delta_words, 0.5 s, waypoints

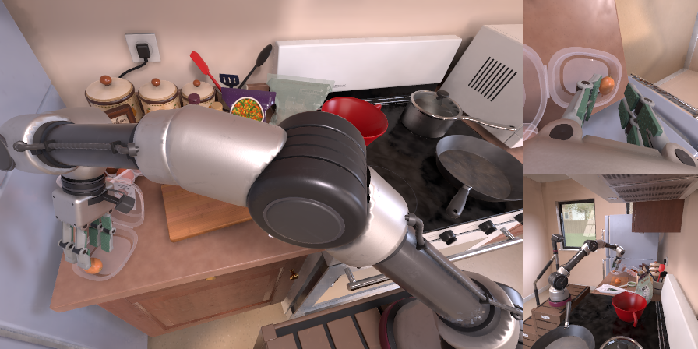R -312 511 217, -16 90 -40, -30 -43 -85, 41. Camera 584, 6 76 65, 100 -7 0

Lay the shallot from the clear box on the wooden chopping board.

R left 2 down 40 near 10 ccw 2
